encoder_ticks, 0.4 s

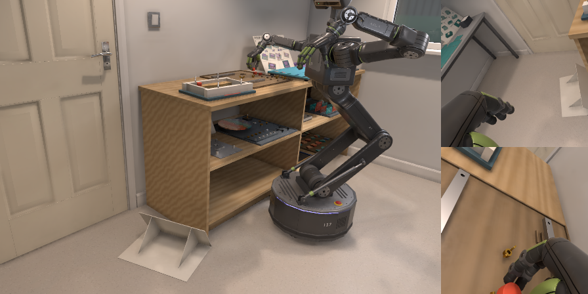R joints 113 113 -101 94 106 -73 -42, 299 -580 894, -1 0 -100, 93 36 -1, 20, tips 15 30 124, 24 65 125, 6 66 125, -10 40 59, -21 38 54. L joints 67 121 -38 125 110 -72 14, 282 431 1058, 0 1 -100, -100 0 0, 96, tips 15 12 123, 21 -106 124, 4 -106 125, -13 -107 122, -28 -104 102. Torso joints 323. Base. Camera 840 1793 1254, -13 -92 -37, -99 12 3
3333,3334,903,3118,3249,1217,1575,20,15,30,124,24,65,125,6,66,125,-10,40,59,-21,38,54,2805,3423,1615,3474,3295,1233,2213,96,15,12,123,21,-106,124,4,-106,125,-13,-107,122,-28,-104,102,323,0,0,2048

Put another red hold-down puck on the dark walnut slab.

3304,3264,899,3253,3212,1290,1751,5,17,46,119,23,57,123,5,57,122,-10,41,59,-20,38,54,2805,3423,1615,3474,3296,1233,2212,96,15,12,123,21,-106,124,4,-106,125,-13,-107,122,-28,-104,102,323,0,0,2048
